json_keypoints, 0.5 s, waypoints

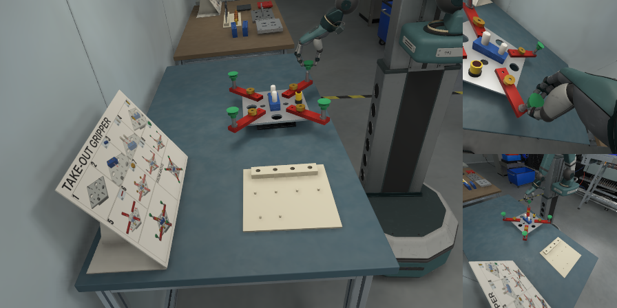R -35 -420 150, -1 -2 -100, -24 -97 2, 29, tips 15 24 124, 24 68 126, 6 69 125. Base. Camera 1185 -547 642, -79 -14 -59, -9 99 -11
{"arm": {"points": [-33.9, -417.4, 270.0, -29.5, -395.9, 149.5, -41.5, -443.4, 150.5], "thumb": [15.3, 24.2, 124.5], "index": [24.4, 67.9, 125.8], "middle": [6.0, 68.5, 125.2]}, "base": [0.0, 0.0, 0.000]}

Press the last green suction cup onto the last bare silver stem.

{"arm": {"points": [-34.6, -419.5, 262.6, -32.1, -404.8, 142.3, -40.6, -438.4, 143.0], "thumb": [17.1, 42.1, 120.0], "index": [22.8, 58.2, 123.4], "middle": [5.6, 61.3, 122.8]}}
